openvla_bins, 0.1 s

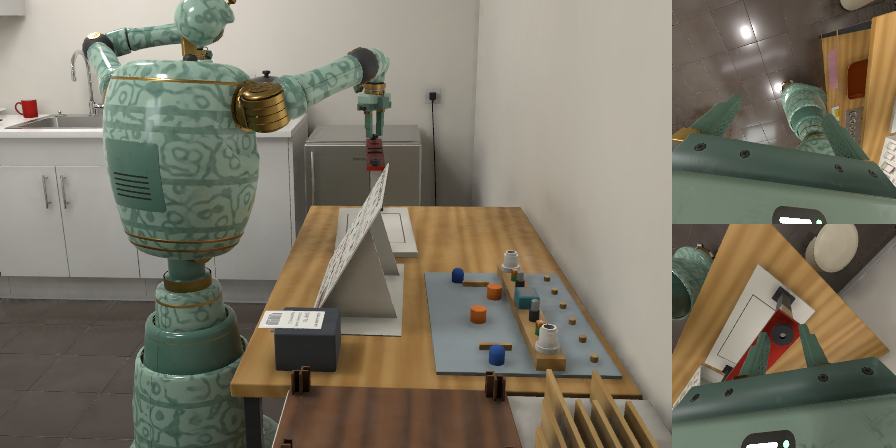R 119 -283 2155, 1 96 29, 67 -22 71, 40. L -440 -398 2212, 2 96 28, 84 14 -52, 110. Base. Camera 609, -2 -96 -28

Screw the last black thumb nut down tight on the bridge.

128 128 128 128 90 115 93 128 128 128 128 128 128 255 128 128 128
